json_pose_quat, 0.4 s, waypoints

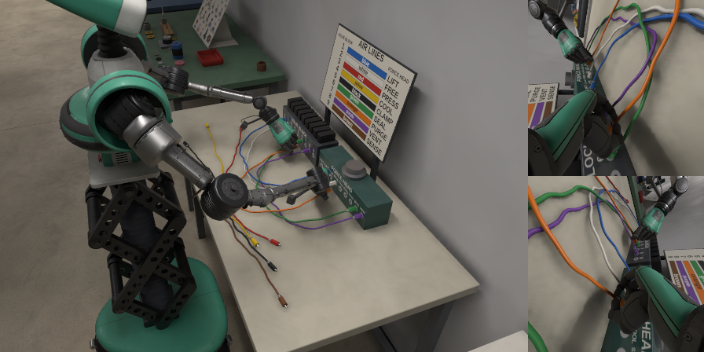R 585 -184 38, 52 4 -85, 1 100 5, 0, tips 17 36 106, 19 55 109, 7 45 64, -10 43 57, -22 41 52. L 588 103 38, 54 5 -84, 1 100 6, 0, tips 17 -35 107, 19 -54 109, 7 -45 64, -10 -42 57, -22 -41 51. Base. Camera 6 -1169 982, 27 74 -61, 94 -35 0
{"right": {"position": [0.585, -0.184, 0.038], "rotation": [0.269, 0.009, 0.963, 0.021], "gripper": 0.000, "thumb": [0.017, 0.036, 0.106], "index": [0.019, 0.055, 0.109], "middle": [0.007, 0.045, 0.064], "ring": [-0.010, 0.043, 0.057], "little": [-0.022, 0.041, 0.052]}, "left": {"position": [0.588, 0.103, 0.038], "rotation": [0.281, 0.014, 0.959, 0.028], "gripper": 0.000, "thumb": [0.017, -0.035, 0.107], "index": [0.019, -0.054, 0.109], "middle": [0.007, -0.045, 0.064], "ring": [-0.010, -0.042, 0.057], "little": [-0.022, -0.041, 0.051]}, "base": [0.000, 0.000, 0.000]}

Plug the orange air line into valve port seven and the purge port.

{"right": {"position": [0.588, -0.184, 0.036], "thumb": [0.017, 0.040, 0.104], "index": [0.019, 0.050, 0.106], "little": [-0.021, 0.041, 0.051]}, "left": {"position": [0.594, 0.103, 0.038], "rotation": [0.277, 0.014, 0.960, 0.030], "thumb": [0.017, -0.039, 0.105], "index": [0.019, -0.050, 0.106], "little": [-0.022, -0.041, 0.052]}}
